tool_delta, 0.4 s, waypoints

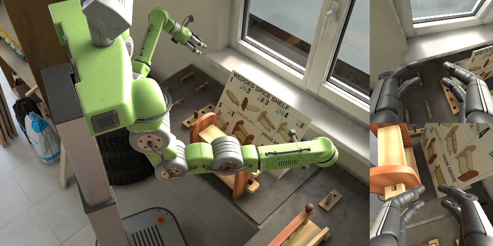R 335 1179 891, -28 79 54, 89 0 46, 24, tips 18 -20 147, 18 20 147, -18 28 147, -18 -23 147. L 33 1073 1444, 67 72 18, 36 -9 -93, 44, tips 18 30 147, 18 -30 147, -18 -30 147, -18 30 146. Base. Camera 2201, -2 74 67, 100 3 0

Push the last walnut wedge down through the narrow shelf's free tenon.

R633511549503486491499t500499500i500498500m500491500r500503500 L500499499500500500500t500500500i500500501m500500500r500500500 B500500500
